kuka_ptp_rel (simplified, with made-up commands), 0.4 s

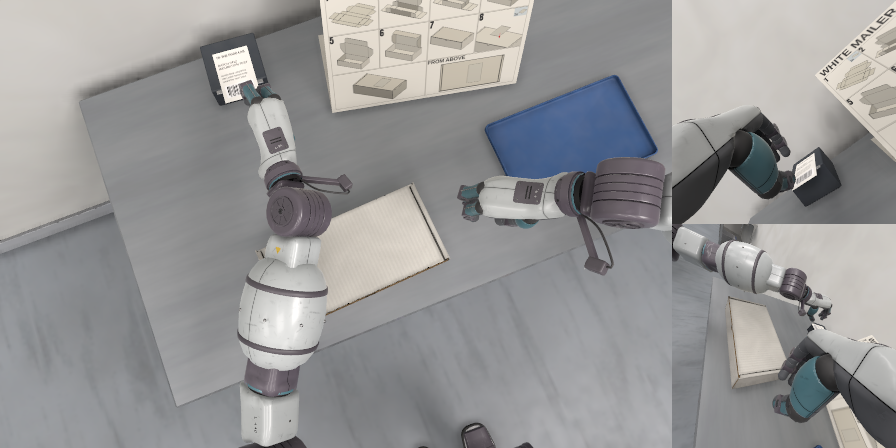R joints 104 55 -73 114 79 -61 8, 694 -129 197, 1 0 -100, 63 78 1, 27, tips 22 34 153, 30 82 154, 6 82 154. L joints 80 25 -43 79 -5 -44 46, 1048 170 164, 66 10 -75, -75 7 -66, 25, tips 22 -34 153, 30 -80 154, 6 -81 154. Torso joints 421. Base. Camera 635 189 1079, 17 -7 -98, -39 -92 0

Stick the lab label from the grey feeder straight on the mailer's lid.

R: PTP_REL {A1 -0.02, A2 0.05, A3 0.01, A4 -0.02, A5 0.05, A6 0.04, A7 -0.07}
R: GRIP(26.9)
L: GRIP(26.9)
L: SET_thumb({thumb_x -0.6, thumb_y 4.2, thumb_z 1.5})
L: SET_index({index_x 0.0, index_y -4.9, index_z 0.8})
L: SET_middle({middle_x 0.0, middle_y -3.2, middle_z 0.8})
